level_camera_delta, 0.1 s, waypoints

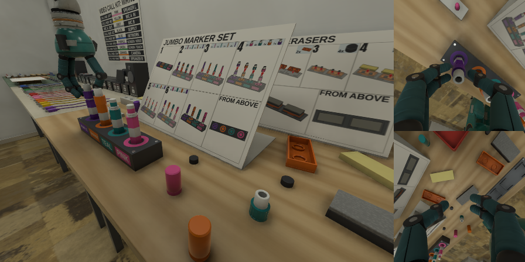R 313 -38 167, 1 100 0, 2 0 -100, 39, tips 0 -29 145, 12 28 146, -12 28 146. L -302 85 450, 0 100 0, 100 0 -9, 31, tips 0 24 145, 12 -24 146, -12 -24 146. Base. Head 40 25. Camera 205, 0 42 91, 100 0 0

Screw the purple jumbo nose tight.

R500501500500500498499t500500500i500500500m500500500 L500500500500469500501i500499500m500500500 B500500500 E499500
